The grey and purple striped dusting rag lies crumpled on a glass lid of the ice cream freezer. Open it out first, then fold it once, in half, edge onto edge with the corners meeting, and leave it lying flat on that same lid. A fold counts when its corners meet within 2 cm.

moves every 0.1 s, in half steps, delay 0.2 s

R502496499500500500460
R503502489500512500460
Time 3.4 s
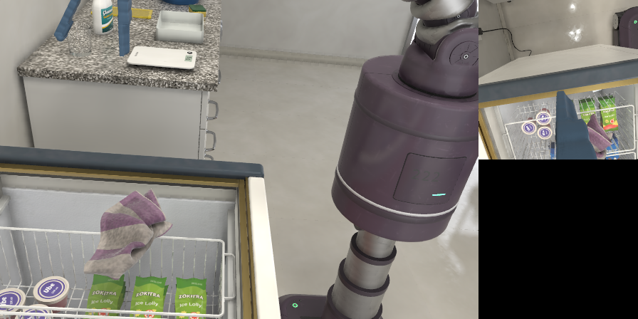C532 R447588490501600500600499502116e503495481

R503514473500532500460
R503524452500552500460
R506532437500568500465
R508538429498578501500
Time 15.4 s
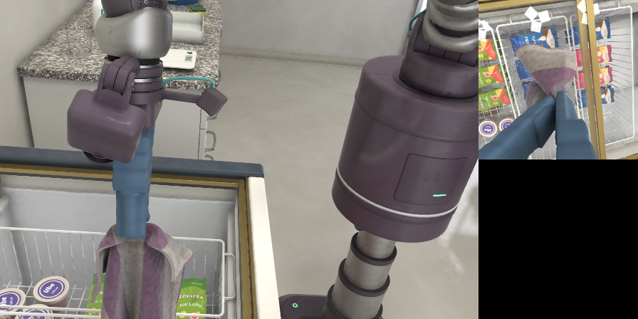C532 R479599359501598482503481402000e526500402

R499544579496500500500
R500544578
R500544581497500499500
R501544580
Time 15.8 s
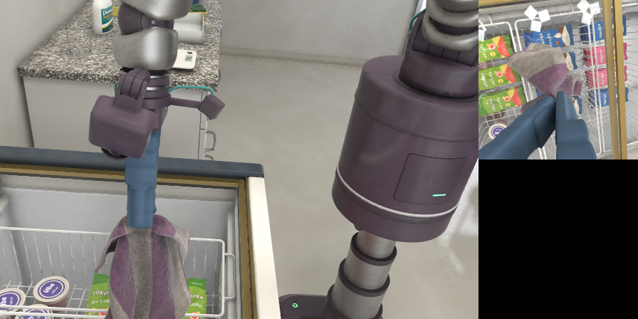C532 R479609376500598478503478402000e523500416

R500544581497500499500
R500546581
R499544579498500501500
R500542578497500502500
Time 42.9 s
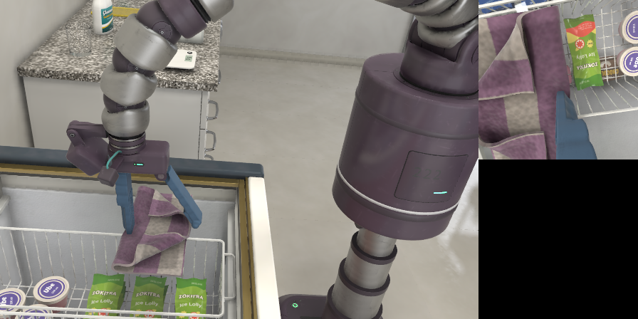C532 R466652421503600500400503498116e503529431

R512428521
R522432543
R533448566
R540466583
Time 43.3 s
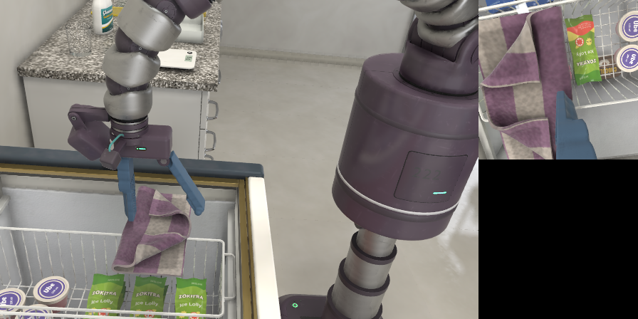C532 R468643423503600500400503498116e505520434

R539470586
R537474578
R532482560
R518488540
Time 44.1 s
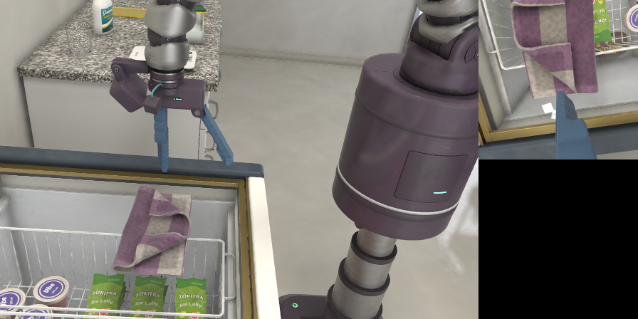C532 R480631447503600499400503499116e511504455

R500498496500492500460
R495502475500474500460
R494508453500454500460
R490512434501434502460
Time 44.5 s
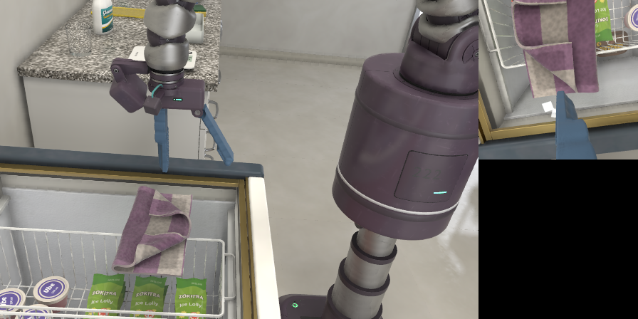C532 R480632447504600500400504496113e510504454

R489516424501420502460
R487518420501418502460
R487524425499422503463
R494540444498440501500
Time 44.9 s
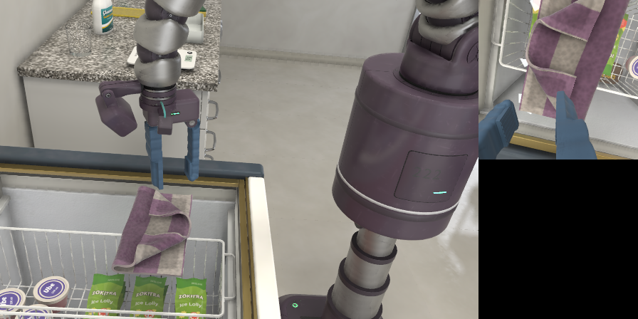C532 R477635434504600502413504452045e509508442

R496550465498462501500
R498552485498484501500
R504548495
R504538502
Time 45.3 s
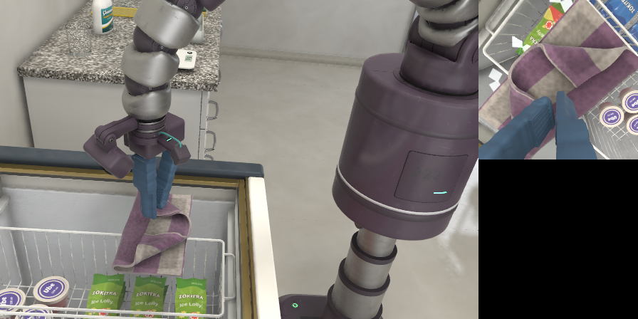C532 R475643421502600503443504418005e508518430

R502522503
R501508502499500503500
hold
hold
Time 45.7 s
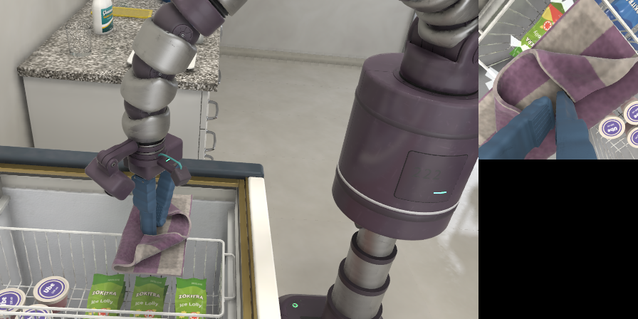C532 R475652420502600503445504417005e507525428

R502504503500500500540
R502504503500500500540
R501502502500500500540
R501502502500502500540
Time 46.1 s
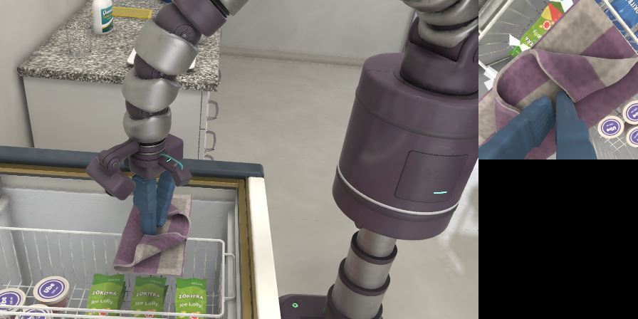C532 R475652420502600503445504417008e507525428

R502504503500502500540
R502504503500500500540
R502502503500500500539
hold
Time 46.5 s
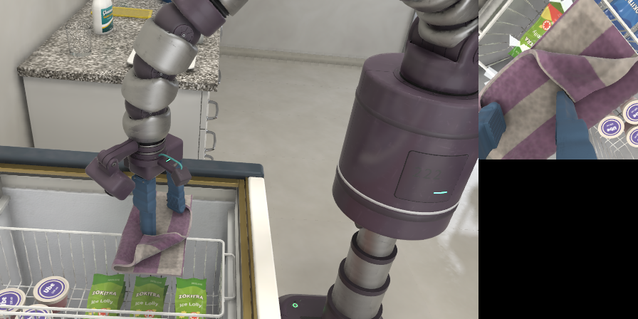C532 R475652420502600503445504417077e507525429

hold
hold
R502496503
R502474503
R503450501
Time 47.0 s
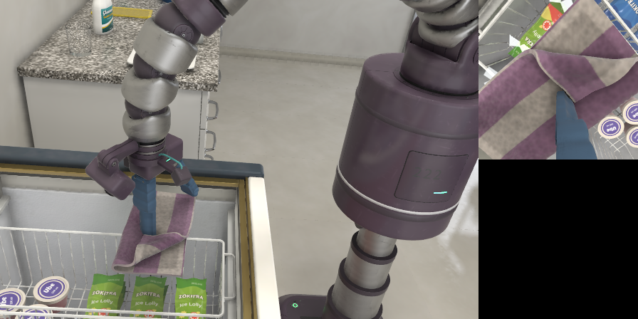C532 R475652420502600503445503417116e507525429

R503428501
R504426502
R502440503
R501460502
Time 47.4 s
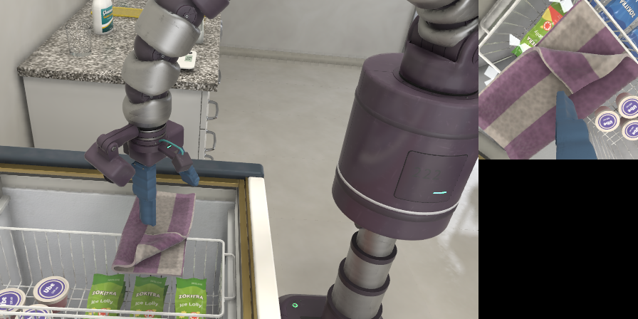C532 R475643420501600503445503417116e509517430

R501480502
hold
hold
hold
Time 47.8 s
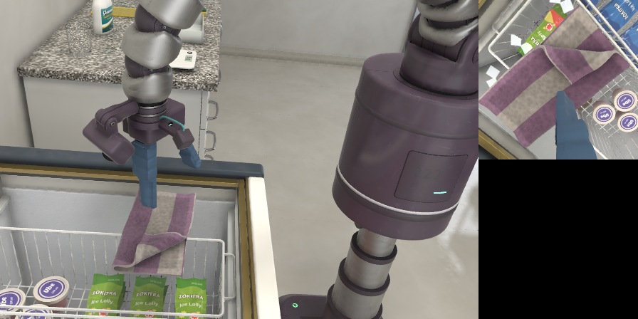C532 R475634420502600503445503417116e510510431

R502498503500518500460
R498500505500540500460
R496504509500560500460
R494508510500574500500
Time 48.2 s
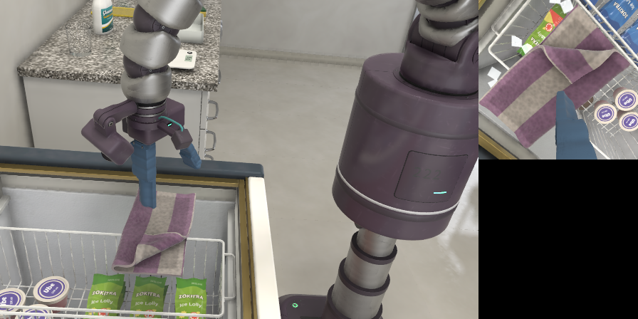C532 R475634420502600503440504420116e510510431

R494510510498580501500
R494510510499580503500
R496510509501582502460
R495512507500580500460
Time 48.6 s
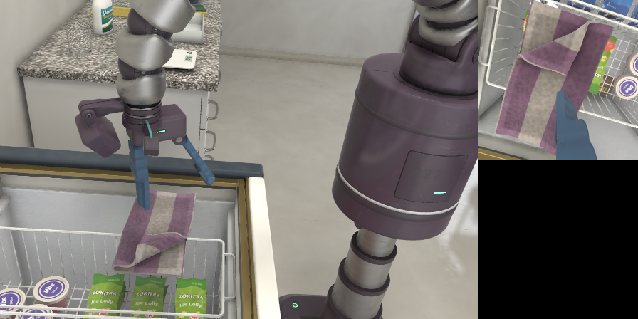C532 R473637422504600501408504461113e508513433

R496516505498580501460
R498518504498580501460
R498518505500578500463
R498522505501572502500
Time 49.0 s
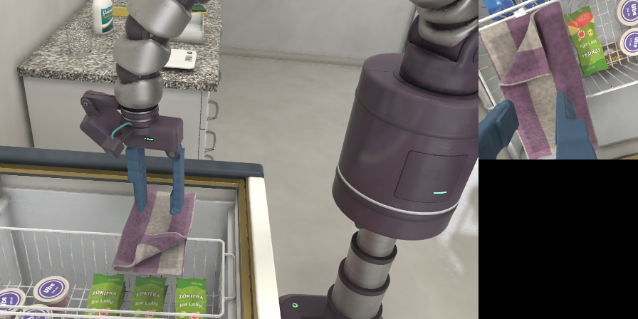C532 R472640423504600499403504522044e507516435

R499532503501544502500
R501540502
R501536502
R503526501
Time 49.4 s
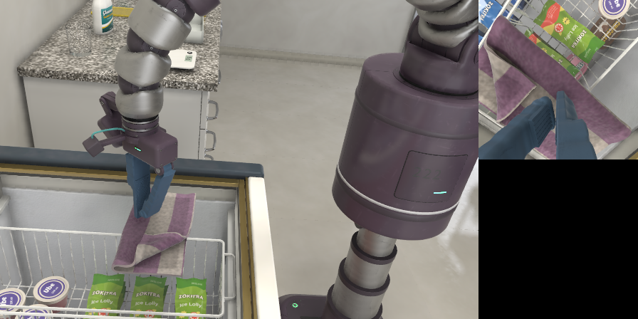C532 R471646424503600498425504566005e506522435

R504512502
hold
hold
hold
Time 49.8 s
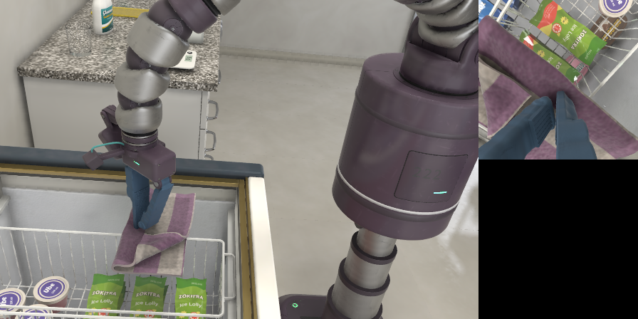C532 R471652423503600498425503566005e505527434

R505504502500500500540
R505504502500500500540
R505502502500500500540
R504502502499500498540
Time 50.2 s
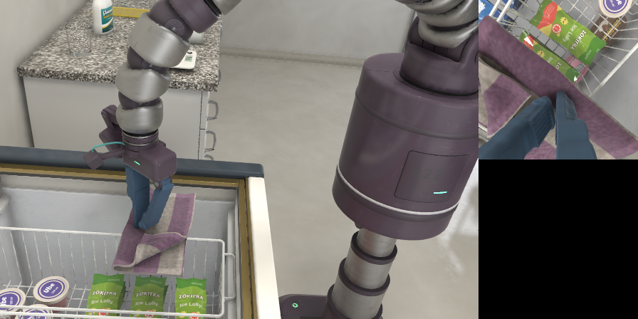C532 R471652423502600498425503566010e505527434

R504502502499500498540
R505504502500500500540
R505504502500500500540
R505502502500500500524
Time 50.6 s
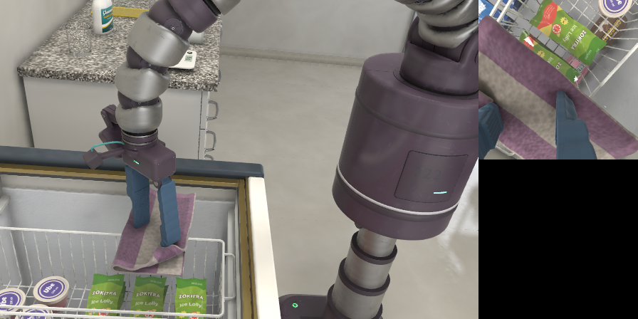C532 R471652423503600498425503566082e505527434

hold
hold
R505500502
R505480502
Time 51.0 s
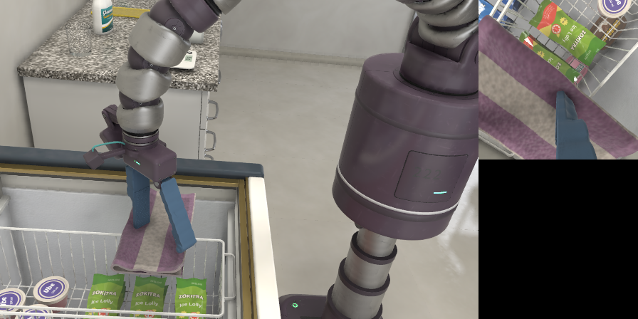C532 R471652423502600498425503567116e505526434

R505458504
R505436513
R507426524
R513434548
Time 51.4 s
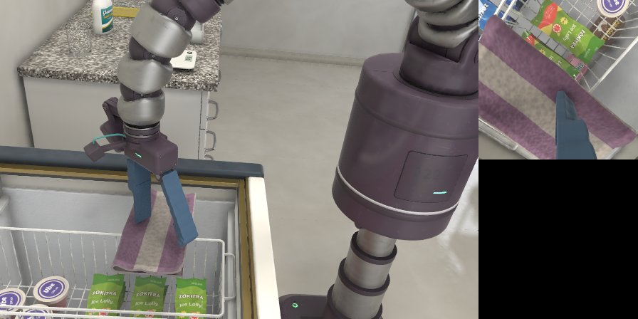C532 R472647424502600498425503567116e506523435

R521450569
R522458579
R520460580
R521462578
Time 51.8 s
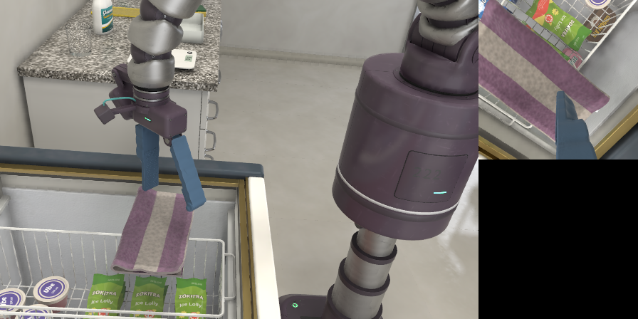C532 R474634435501600498425503567116e509510445

R520466576
R516472560
R512480541
R506490522
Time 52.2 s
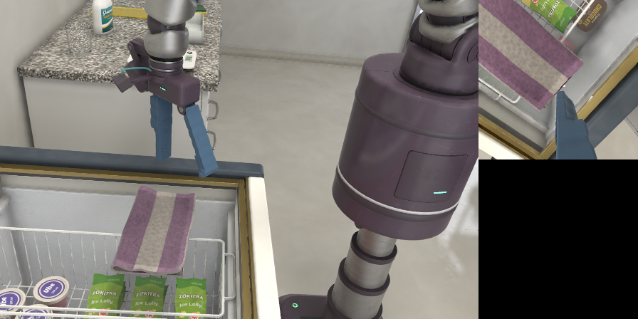C532 R478627451502600497425503567116e512502461

Re492498491
hold
R504498502
R503496501
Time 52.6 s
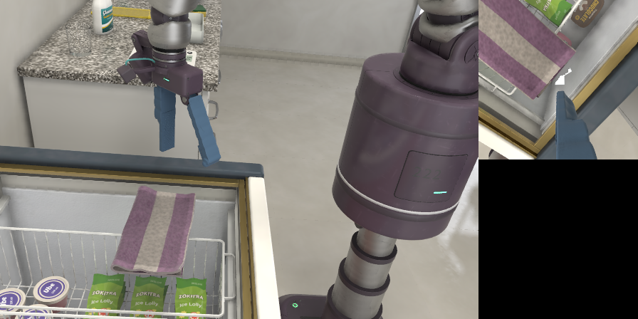C532 R479625455502600498425503566116e513499464

hold
hold
hold
hold
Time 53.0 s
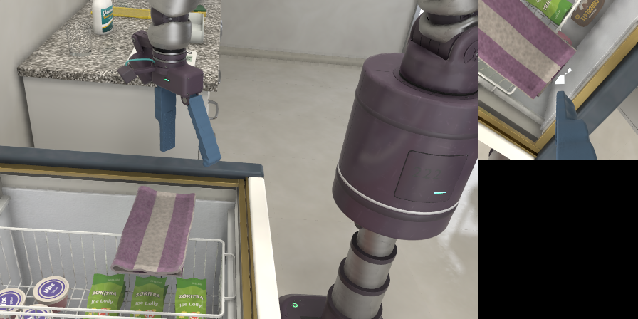C532 R479625455503600498425503567116e513499464

hold
hold
hold
hold
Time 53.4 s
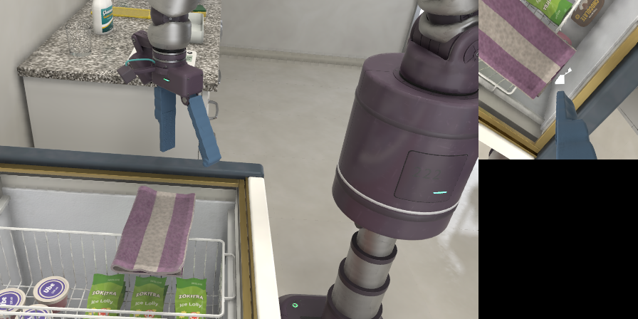C532 R479625455503600498425503567116e513499464

hold
hold
hold
hold
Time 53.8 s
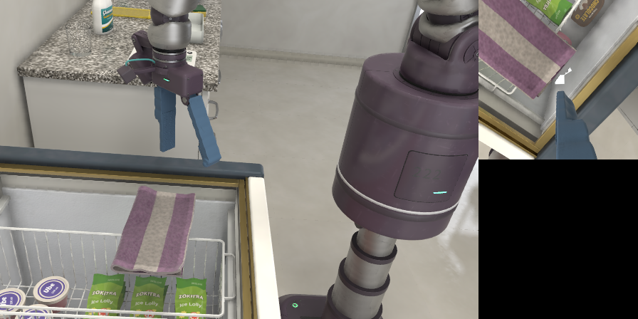C532 R479625455503600498425503567116e513499464

done
